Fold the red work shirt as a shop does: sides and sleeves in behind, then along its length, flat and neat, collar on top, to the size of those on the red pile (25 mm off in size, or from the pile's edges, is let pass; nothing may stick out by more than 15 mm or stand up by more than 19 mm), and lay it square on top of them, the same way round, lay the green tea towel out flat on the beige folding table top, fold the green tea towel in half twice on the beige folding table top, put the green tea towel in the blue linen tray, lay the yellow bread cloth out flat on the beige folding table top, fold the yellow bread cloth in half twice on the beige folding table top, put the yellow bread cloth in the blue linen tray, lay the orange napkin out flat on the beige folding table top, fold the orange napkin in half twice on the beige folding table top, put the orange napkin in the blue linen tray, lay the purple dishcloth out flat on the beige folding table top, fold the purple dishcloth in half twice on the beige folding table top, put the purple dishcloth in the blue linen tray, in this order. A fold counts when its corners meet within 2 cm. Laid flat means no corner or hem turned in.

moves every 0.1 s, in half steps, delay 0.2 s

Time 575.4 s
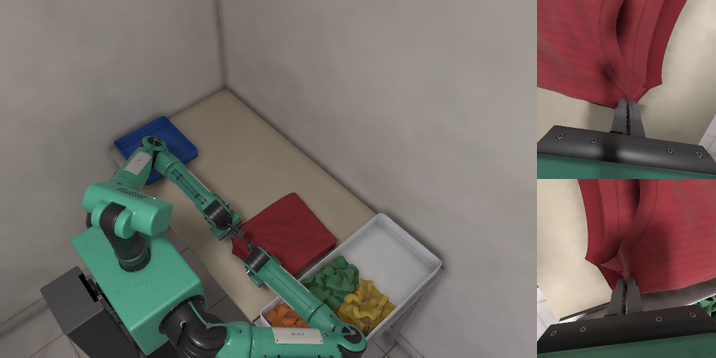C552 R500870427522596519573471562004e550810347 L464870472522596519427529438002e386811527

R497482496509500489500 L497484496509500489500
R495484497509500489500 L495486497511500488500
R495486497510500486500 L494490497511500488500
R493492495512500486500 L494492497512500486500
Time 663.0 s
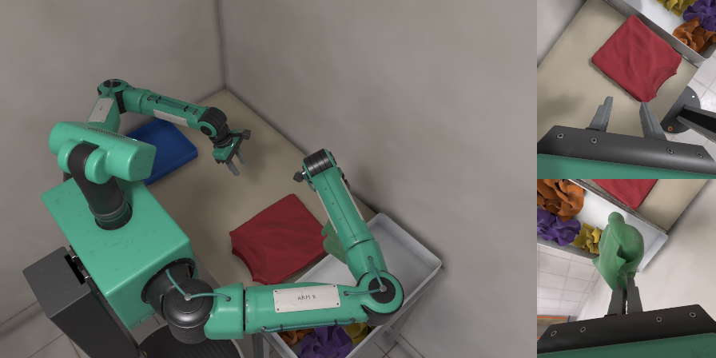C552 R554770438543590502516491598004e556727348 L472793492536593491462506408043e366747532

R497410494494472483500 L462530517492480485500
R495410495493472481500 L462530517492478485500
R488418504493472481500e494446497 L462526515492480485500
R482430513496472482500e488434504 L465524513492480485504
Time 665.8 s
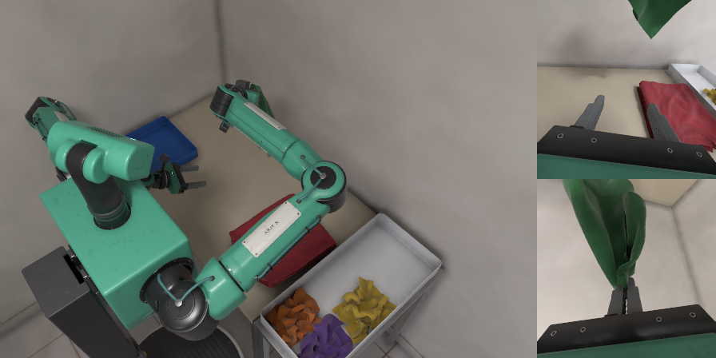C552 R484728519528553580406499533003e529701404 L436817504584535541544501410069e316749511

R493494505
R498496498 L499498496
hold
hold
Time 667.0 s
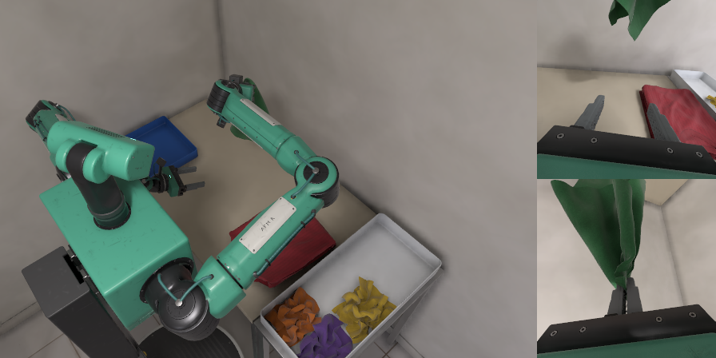C552 R479728525523550583403500526003e526702407 L434818504584531545547500412069e316752510

hold
hold
hold
hold
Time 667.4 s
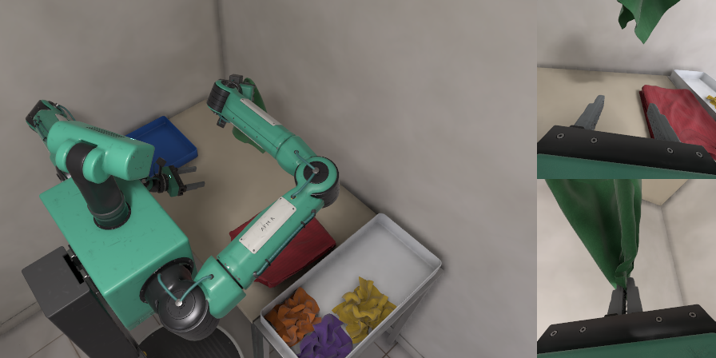C552 R479728525523550583403500526003e526702407 L434818504584531545547500412069e316752511

hold
hold
hold
hold
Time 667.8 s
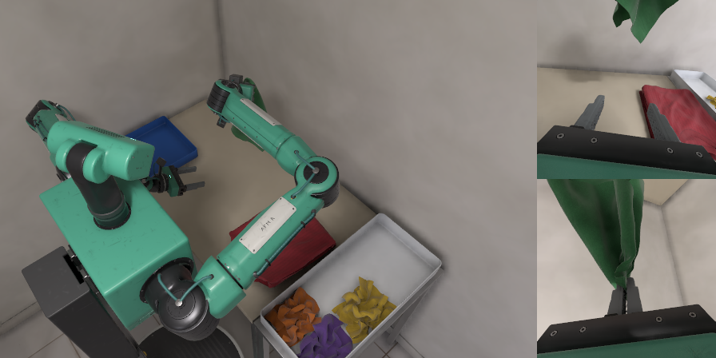C552 R479728525523550583403500526003e526702407 L434818504584531545547500412069e316752511

hold
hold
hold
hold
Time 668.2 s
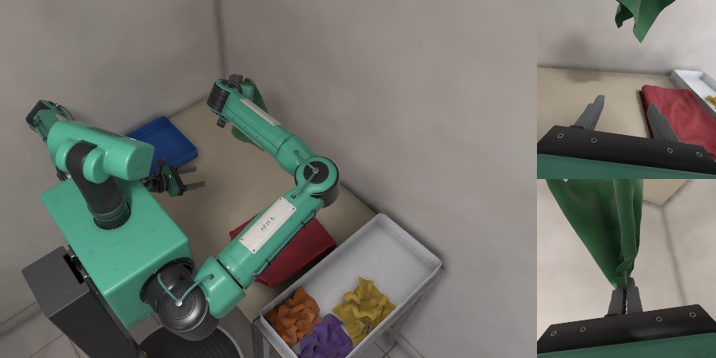C552 R479728525523550583403500526003e526702407 L434818504584531545547500412069e316752511

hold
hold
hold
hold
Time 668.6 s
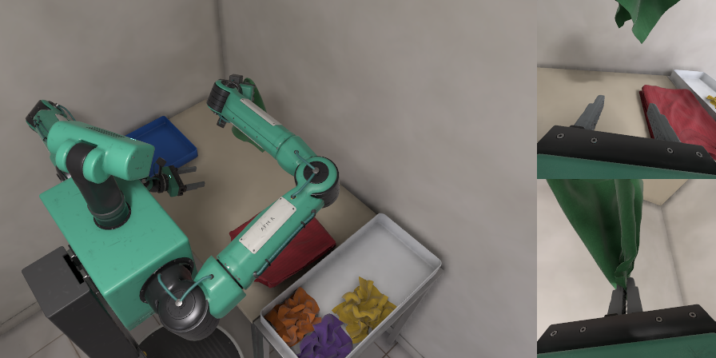C552 R479728525523550583403500526003e526702407 L434818504584531545547500412069e316752511

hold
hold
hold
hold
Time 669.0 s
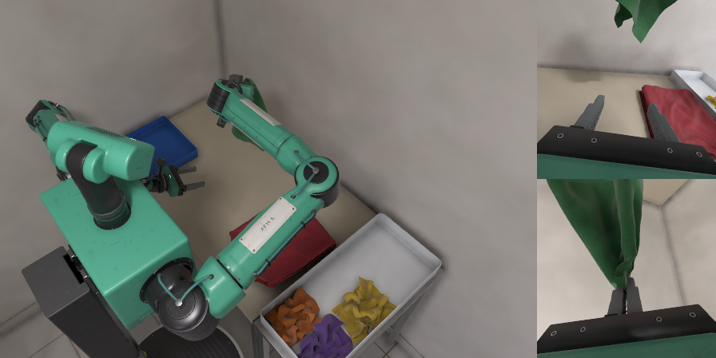C552 R479728525523550583403500526003e526702407 L434818504584531545547500412069e316752511

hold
L504498501501502496500e507500505
L513498506503506494500
R501498496 L524496513505510489500
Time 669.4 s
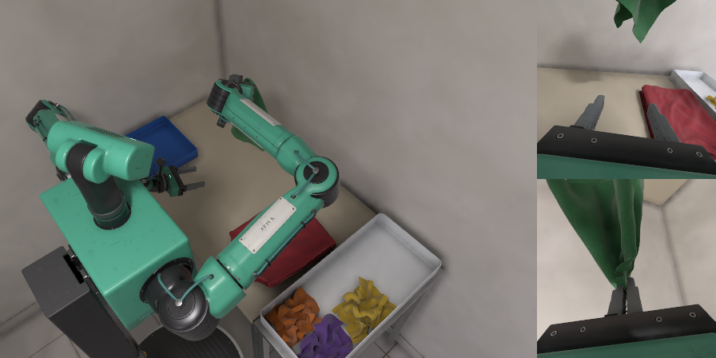C552 R479728525523550583403500526003e526702407 L434818504584531545547500412069e316752511

L535496519506512483500
L546498528507516479500
L553498531507518475500
L555496533509520475500
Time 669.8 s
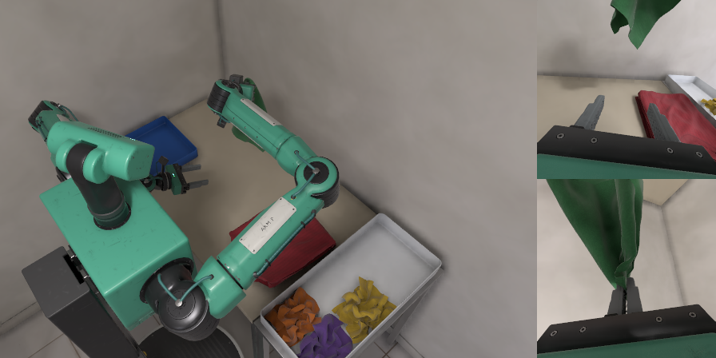C552 R479728525523550583403500526003e526702407 L440818508590521539540499409069e319755511

L555496533509520475500
L555496535509520475500
L553496533509520475500
L548496528507518477500
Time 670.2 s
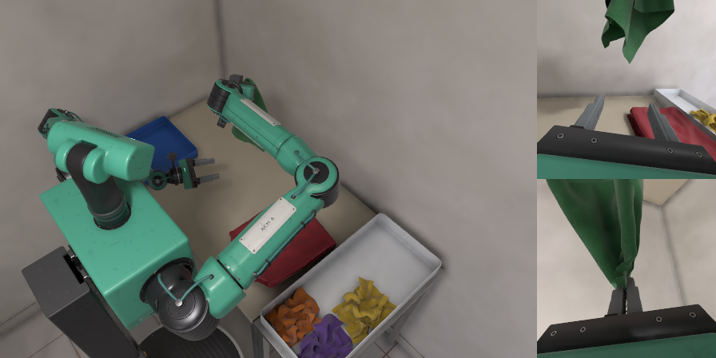C552 R479728525523550583403501526003e526702407 L450818514596504528528498404069e322762511

L542496525505516479500
L528496514504510487500
L517496508503506492500
hold
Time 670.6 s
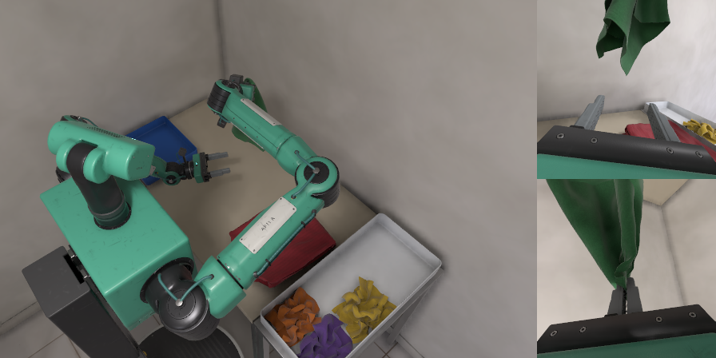C552 R479728525523550583403500526003e526702407 L461817521598486515515499401069e331770512

L502498498
hold
hold
R499498496
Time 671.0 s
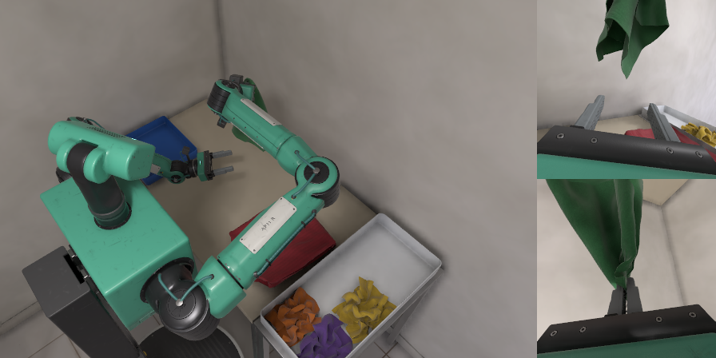C552 R479728525523550583403500526003e526702407 L463817523598482512512500401069e334772513

hold
hold
L504494497
L510492499502500500503
L518490500502502500500
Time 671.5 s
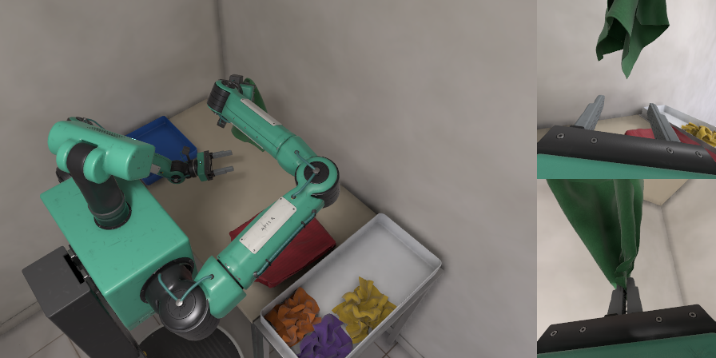C552 R479728525523550583403500526003e526702407 L463817523598483512512499401069e334772513

L526488500500502500492
L534484501
L541482503500502500490
L543480504
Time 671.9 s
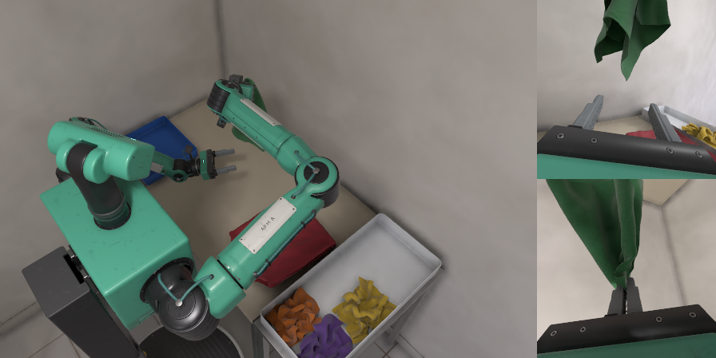C552 R479728525523550583403501526003e526702407 L467816523598482511512500401071e336773513

L543480504500502500500
L541482503500502500500
L541480503500502500495
L541480503e534502512
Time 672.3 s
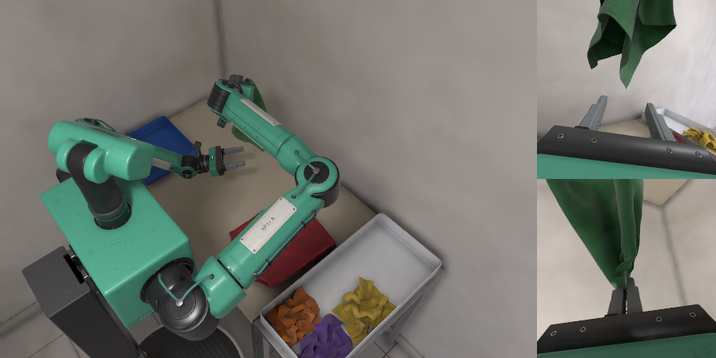C552 R479728525523550583403500526003e526702407 L477812525598482510510500401061e343775515

L543480502500502500497
L543480502e538496515
L543480502500502502500
L537482503500502502500e536492515
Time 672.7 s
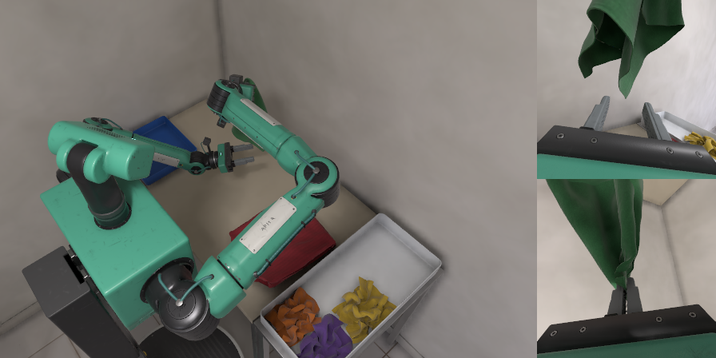C552 R479728525523550583403501526003e526702407 L485808526598482509509500400053e350776517

L531484502502502500497
L520488499
L512494498e517496506
L506494497
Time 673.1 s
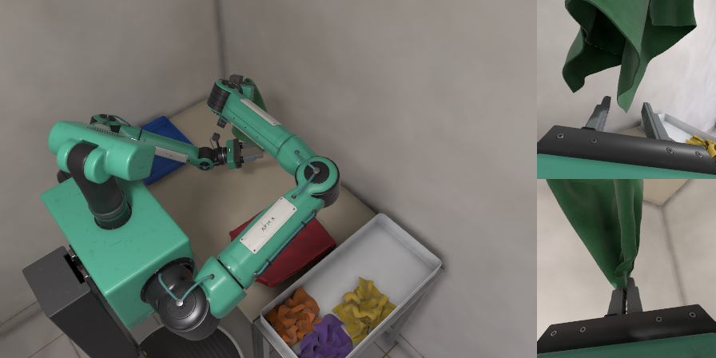C552 R479728525523550583403500526003e526702407 L493805527598482507507500400050e355775519

hold
L499498496
hold
hold
